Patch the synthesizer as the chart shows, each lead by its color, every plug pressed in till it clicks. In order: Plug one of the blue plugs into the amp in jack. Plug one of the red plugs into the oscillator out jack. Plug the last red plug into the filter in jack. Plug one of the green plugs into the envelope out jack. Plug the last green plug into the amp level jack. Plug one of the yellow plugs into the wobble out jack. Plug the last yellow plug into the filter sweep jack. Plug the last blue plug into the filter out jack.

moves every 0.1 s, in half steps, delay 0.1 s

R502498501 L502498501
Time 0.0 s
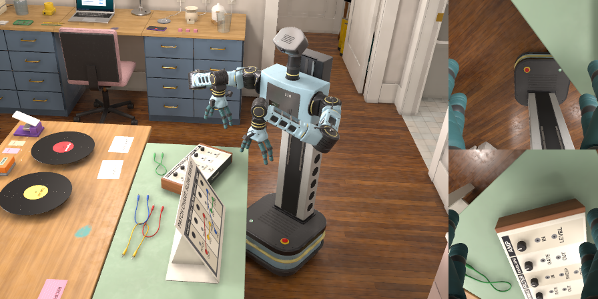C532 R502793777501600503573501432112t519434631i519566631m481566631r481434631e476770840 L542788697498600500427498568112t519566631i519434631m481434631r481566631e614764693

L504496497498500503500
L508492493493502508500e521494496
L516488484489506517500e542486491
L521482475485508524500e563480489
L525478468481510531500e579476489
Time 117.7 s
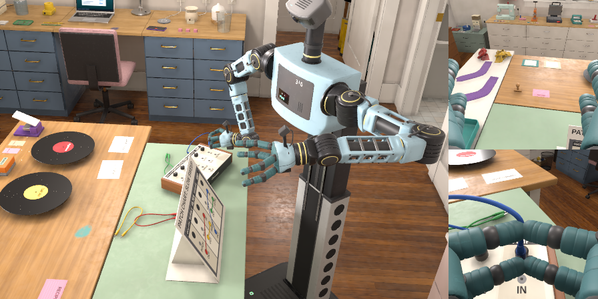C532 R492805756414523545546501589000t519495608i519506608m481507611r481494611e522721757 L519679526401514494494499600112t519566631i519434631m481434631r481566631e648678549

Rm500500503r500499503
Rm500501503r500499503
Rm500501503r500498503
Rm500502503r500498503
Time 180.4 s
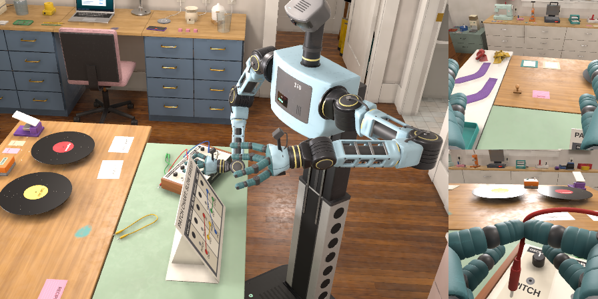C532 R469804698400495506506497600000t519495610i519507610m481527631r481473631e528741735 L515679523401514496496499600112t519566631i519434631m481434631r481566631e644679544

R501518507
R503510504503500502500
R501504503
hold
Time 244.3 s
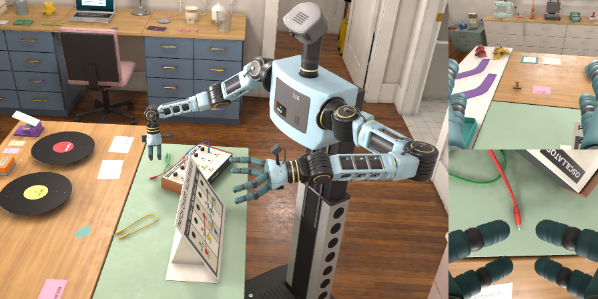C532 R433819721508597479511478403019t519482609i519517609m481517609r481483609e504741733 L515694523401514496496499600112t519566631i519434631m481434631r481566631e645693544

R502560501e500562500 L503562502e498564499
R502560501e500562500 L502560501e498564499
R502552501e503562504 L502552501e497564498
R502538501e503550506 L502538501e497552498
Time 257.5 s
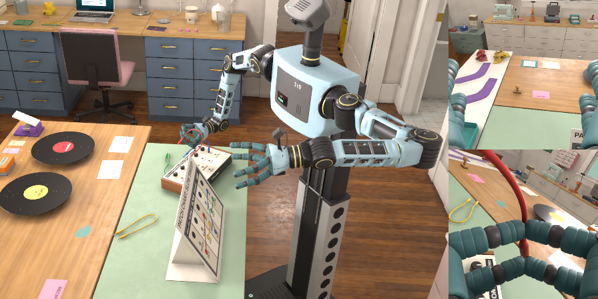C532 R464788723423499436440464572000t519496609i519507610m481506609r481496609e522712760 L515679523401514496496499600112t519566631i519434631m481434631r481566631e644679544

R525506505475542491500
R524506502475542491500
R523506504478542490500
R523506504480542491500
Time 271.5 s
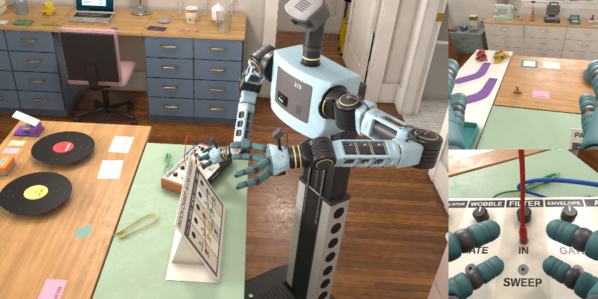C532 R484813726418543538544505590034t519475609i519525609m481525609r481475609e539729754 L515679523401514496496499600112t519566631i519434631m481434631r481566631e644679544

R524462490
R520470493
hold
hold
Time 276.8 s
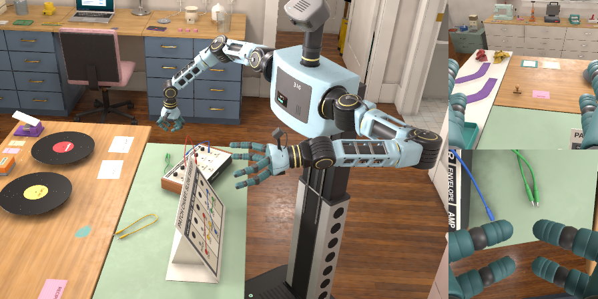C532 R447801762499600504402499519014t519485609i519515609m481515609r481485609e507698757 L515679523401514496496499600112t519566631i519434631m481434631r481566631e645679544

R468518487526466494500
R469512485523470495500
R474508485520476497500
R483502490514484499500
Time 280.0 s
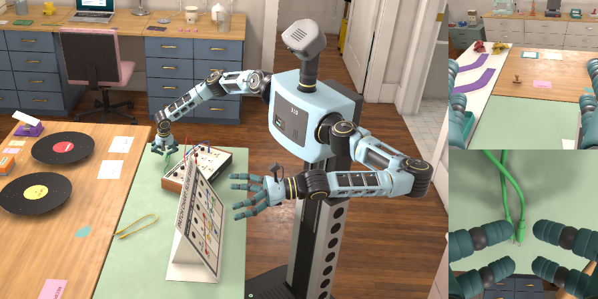C532 R440831759500598521400501496014t519485609i519515609m481515609r481485609e503733751 L515706523401514496496499600112t519566631i519434631m481434631r481566631e645706544

hold
hold
hold
R502504501500502500500t500501500
R501508503502504501500t500503498i500496497m500497498r500504497
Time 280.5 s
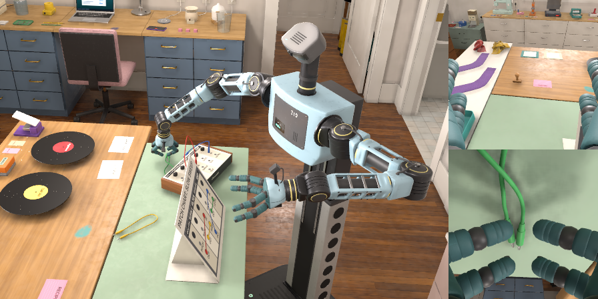C532 R440831759500598521400501496014t519485609i519515609m481515609r481485609e503734750 L515706523401514496496499600112t519566631i519434631m481434631r481566631e645706544

R502514505503506502500t500502500i500498500m500498501r500502500
R502520508504508500500t500503498i500495497m500496498r500505497
R503524506504508500500t500499501i500501501m500501501r500499501
R502526505504506500500t500500501i500500501m500500501r500499501
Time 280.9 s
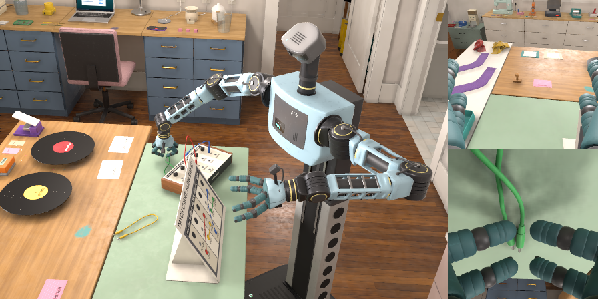C532 R440833760501597523400501499008t519488608i519512608m481512608r481489607e503736749 L515706523401514496496499600112t519566631i519434631m481434631r481566631e645706544

R501522503
R502518501502502501500
R502512501
hold
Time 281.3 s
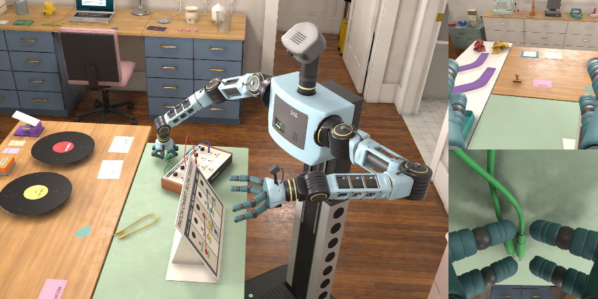C532 R440837761501597524400501501009t519487609i519512609m481513609r481487609e502739746 L515706523401514496496499600112t519566631i519434631m481434631r481566631e645706544

hold
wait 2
R503502499
R503506499
hold
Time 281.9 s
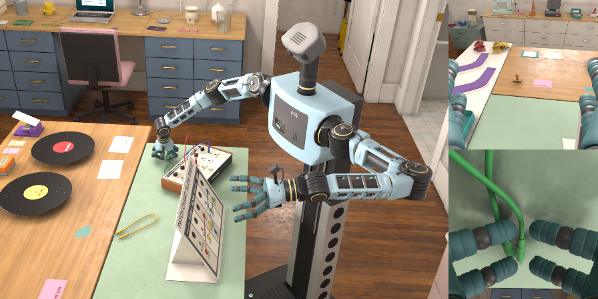C532 R440838761501597524400501502009t519487609i519512609m481513609r481487609e502740746 L515706523401514496496499600112t519566631i519434631m481434631r481566631e645706544

hold
hold
R502500501
hold
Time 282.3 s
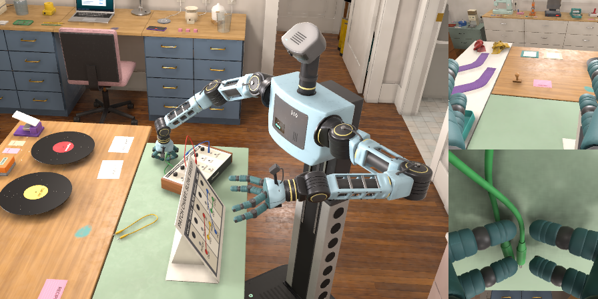C532 R440838761501597524400501502009t519487609i519512609m481513609r481487609e502740745 L515706523401514496496499600112t519566631i519434631m481434631r481566631e645706544

hold
hold
hold
Rt500505500i500495500m500495500r500505500
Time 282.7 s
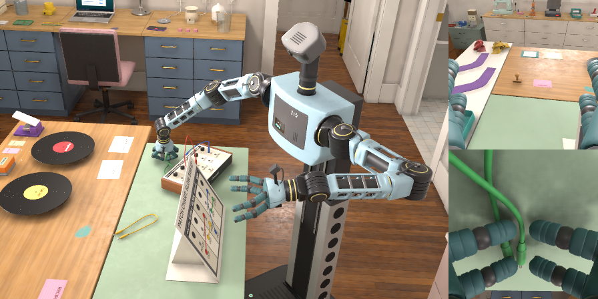C532 R440839761501597524400501502009t519487609i519512609m481513609r481487609e502740745 L515706523401514496496499600112t519566631i519434631m481434631r481566631e645706544

hold
Rt500505500i500495500m500495500r500505500
Rt500505500i500495500m500495500r500505500
Rt500505500i500495500m500495500r500505500
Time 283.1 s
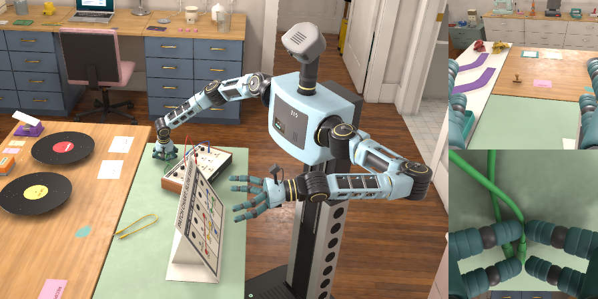C532 R440839761501597524400501502000t519493609i519508609m481508609r481492609e502740745 L515706523401514496496499600112t519566631i519434631m481434631r481566631e645706544

Rt500505500i500495500m500495500
Rt500506499i500494499m500494499r500505500
Rt500501498i500498498r500506499
Rt500504497i500495496m500495496r500504497
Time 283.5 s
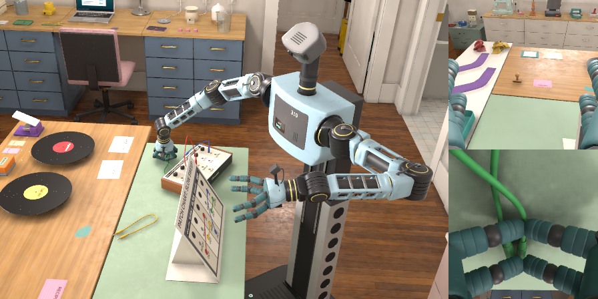C532 R440838761501597524400501502000t519495612i519507612m481506611r481494611e502740745 L515706523401514496496499600112t519566631i519434631m481434631r481566631e645706544

Rt500508493i500489491m500489491r500510491
Rt500512491i500484487m500484485r500515486
Rt500512490i500482485m500483484r500516485
hold
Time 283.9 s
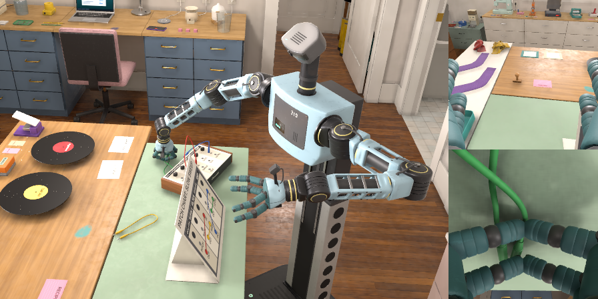C532 R440838761501597524400501502000t519495610i519507610m481505610r481495610e502740745 L515706523401514496496499600112t519566631i519434631m481434631r481566631e645706544

Ri500483485
hold
hold
hold
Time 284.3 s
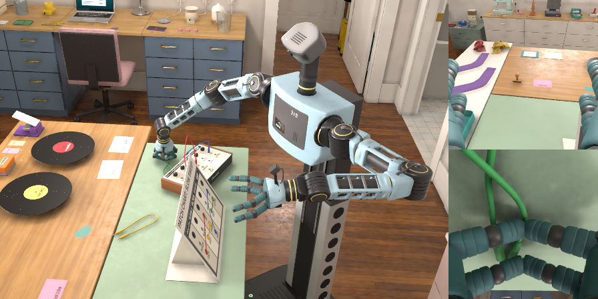C532 R440838761501597524400501502000t519495610i519507610m481504610r481495610e502740745 L515706523401514496496499600112t519566631i519434631m481434631r481566631e645706544

hold
hold
hold
hold
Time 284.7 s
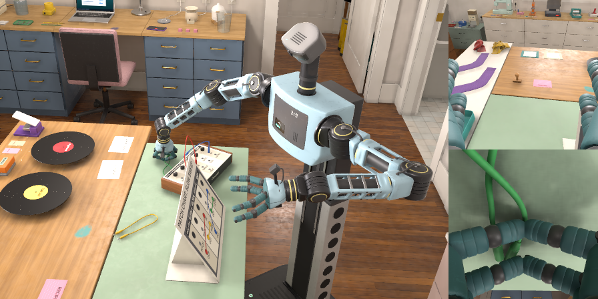C532 R440838761501597524400501502000t519495610i519507610m481504610r481495610e502740745 L515706523401514496496499600112t519566631i519434631m481434631r481566631e645706544

hold
hold
hold
R502494501
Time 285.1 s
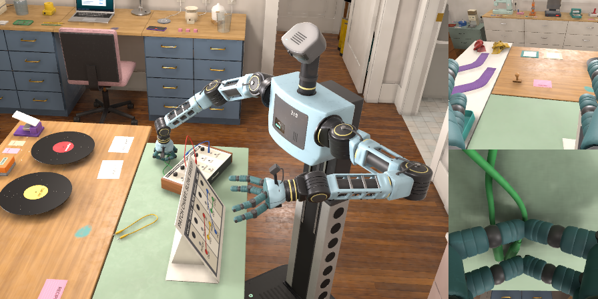C532 R440838761501597524400501502000t519495610i519507610m481504610r481495610e502740745 L515706523401514496496499600112t519566631i519434631m481434631r481566631e645706544

R502488501
R502480501
R502476501t500509492i500486489m500487489r500512490
R500474500t500507495i500490493m500491493r500508494
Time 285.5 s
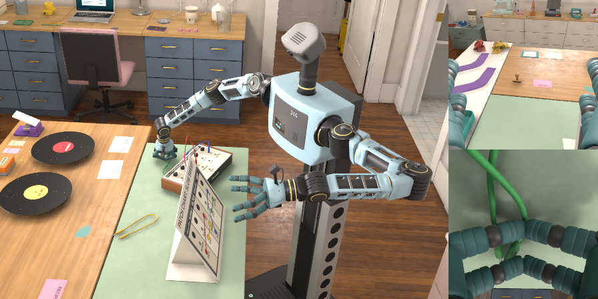C532 R440837761501597524400501502000t519495610i519507610m481504610r481495610e502738747 L515706523401514496496499600112t519566631i519434631m481434631r481566631e645706544

R500472500
R502470501
R502468501
R503466499
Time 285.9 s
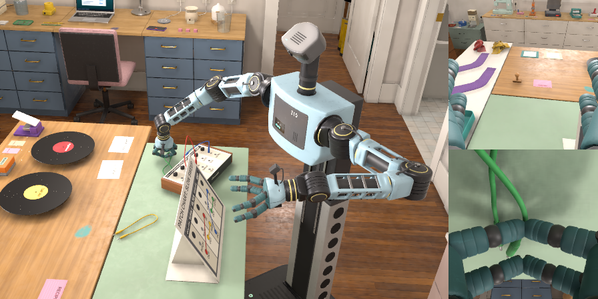C532 R440833761501597524400501502000t519495611i519507611m481505610r481494610e503735749 L515706523401514496496499600112t519566631i519434631m481434631r481566631e645706544

R502468501
R503476499
hold
hold
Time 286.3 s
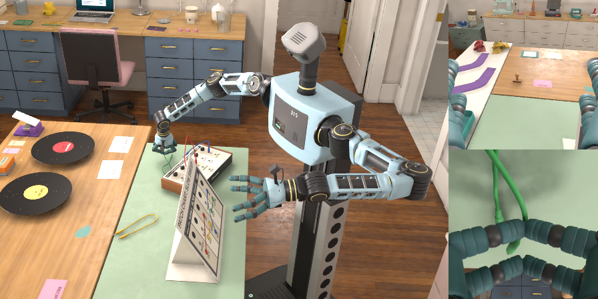C532 R440828761501597524400501502000t519495611i519507611m481505610r481494610e503732751 L515706523401514496496499600112t519566631i519434631m481434631r481566631e645706544

hold
hold
R502498501
R502496501
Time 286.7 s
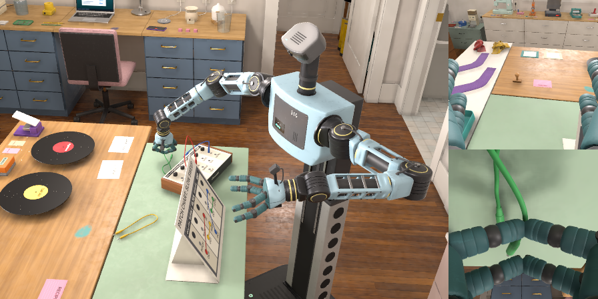C532 R440828761501597524400501502000t519495611i519507611m481505610r481494610e503732751 L515706523401514496496499600112t519566631i519434631m481434631r481566631e645706544

R502490501 L503492502
R502476501e497476501 L503478502e498480499
R503458499e497458501 L503458502e498464499
R503440499e499442502 L502440501e498446499
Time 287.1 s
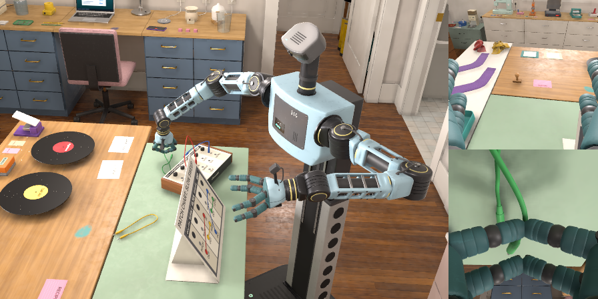C532 R440826761501597524400501502000t519495611i519507611m481505610r481494610e503729752 L515705523401514496496499600112t519566631i519434631m481434631r481566631e645704544

R503432499e501436503 L503432499e497440498
R502434501e499438502 L503434499e498440499
R502438501e500442500 L503438499e498444499
R502440501e500442500 L502440501e498444499
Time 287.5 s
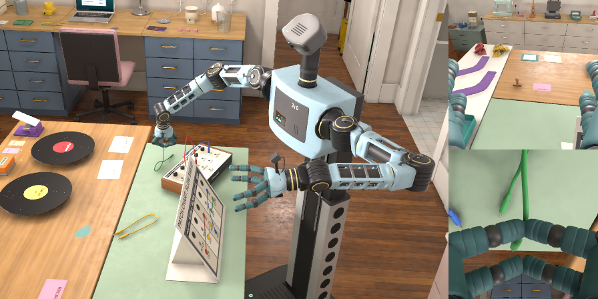C532 R440817761501597524400501502000t519495611i519507611m481505610r481494610e503720752 L515695523401514496496499600112t519566631i519434631m481434631r481566631e644695544

R502442501e500444500 L502442501e498444499
R502444501e498446499 L503446502e500446500
R502446501e499450497 L504448500e500448500
R503446499e499448497 L504446500e500444500
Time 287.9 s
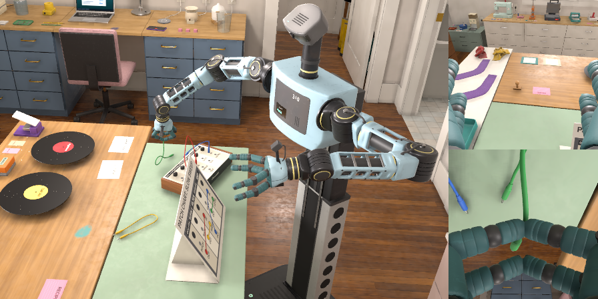C532 R440808761501597524400501502000t519495611i519507611m481505610r481494610e503711752 L515686523401514496496499600112t519566631i519434631m481434631r481566631e644687544

R503450499e498450495 L503450499e500444500
R503462499e497460494 L502462501e500452500
hold
hold
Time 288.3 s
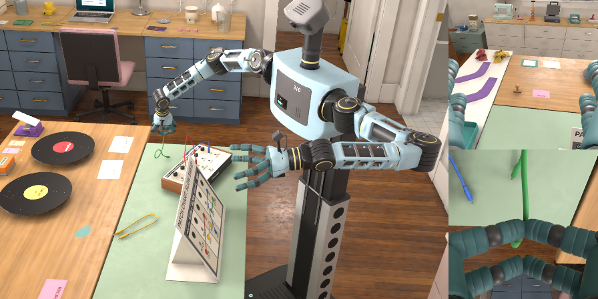C532 R440801761501597524400501502000t519495611i519507611m481505610r481494610e503705752 L515679523401514496496499600112t519566631i519434631m481434631r481566631e645679544

hold
L504498500
hold
hold
hold
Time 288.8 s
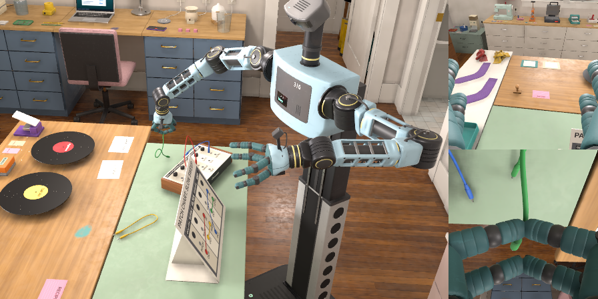C532 R440801761501597524400501502000t519495611i519507611m481505610r481494610e503704751 L515679523401514496496499600112t519566631i519434631m481434631r481566631e645679544

R508496502497504501500
R516494504494510503500
R520490504488516505500
R525486505483524506500
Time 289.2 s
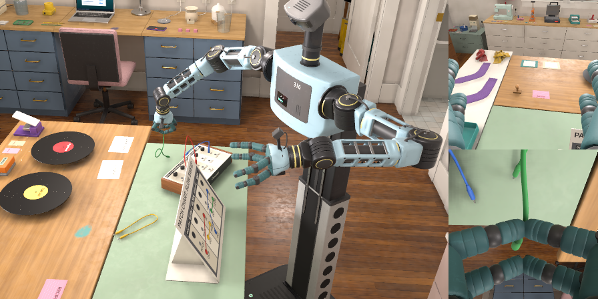C532 R442800761501598522400500505000t519495611i519507611m481505610r481494610e504702753 L515679523401514496496499600112t519566631i519434631m481434631r481566631e645679544

R526484503481526505500
R523482504478530506500t500507494i500489492m500491492r500509493
R522480501479530504500i500490493m500491493
R522478498479530504500
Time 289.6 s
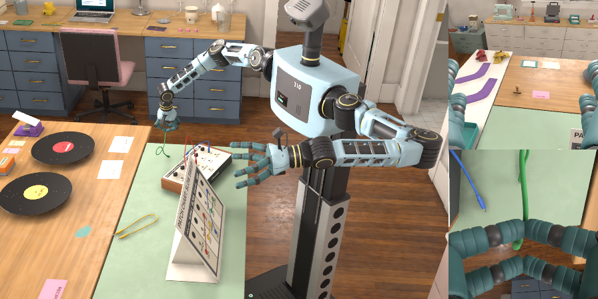C532 R445798761500599512402498520000t519495611i519507611m481505610r481494610e506697756 L515679523401514496496499600112t519566631i519434631m481434631r481566631e645679544

R523478496479530504500
R523478496479532504500i500489492m500490492
R525478496482532504500
R528480495482532504500t500508493i500488490m500489490r500511491
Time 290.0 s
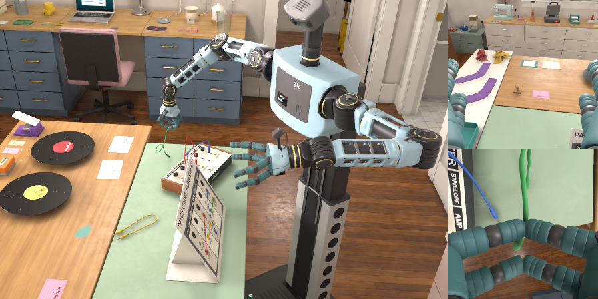C532 R448795760499600501407498536000t519495611i519507611m481505610r481494610e508691759 L515679523401514496496499600112t519566631i519434631m481434631r481566631e645679544

R531482494483532502500t500508494i500489492m500490492r500510492
R533484493483534502500t500507495i500490493m500491493r500509494
R533484491484534500500
R534486492486534501500t500508493i500488491m500490491r500510492
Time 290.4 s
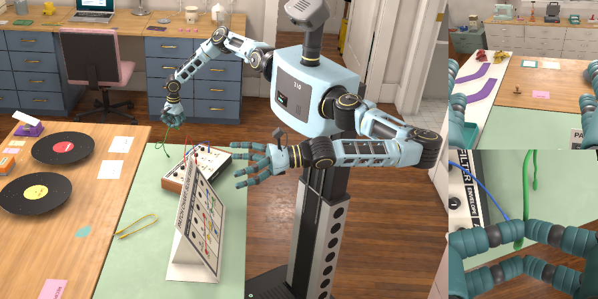C532 R453793759497600493414501551000t519495611i519507611m481505610r481494610e509684760 L515679523401514496496499600112t519566631i519434631m481434631r481566631e645679544

R534486492486534501500t500507494i500489492m500490492r500509493
R536488493487534502500i500490493m500491493
R537488491487536502500
R537490491487536502500
